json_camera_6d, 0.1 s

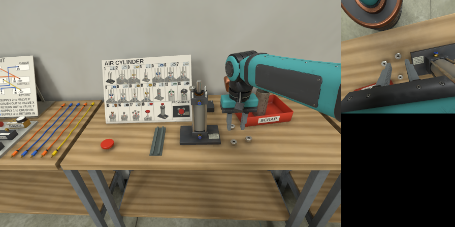R 234 46 699, 9 83 55, -99 4 11, 36. Base. Camera 539, -9 -83 -56
{"arm": {"position": [0.234, 0.046, 0.699], "rotation": [-0.069, 0.558, -0.827, -0.994, 0.037, 0.107], "gripper": 0.036}, "base": [0.000, 0.000, 0.000]}

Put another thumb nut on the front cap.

{"arm": {"position": [0.236, 0.062, 0.710], "rotation": [-0.078, 0.561, -0.824, -0.993, 0.033, 0.116], "gripper": 0.036}, "base": [0.000, 0.000, 0.000]}
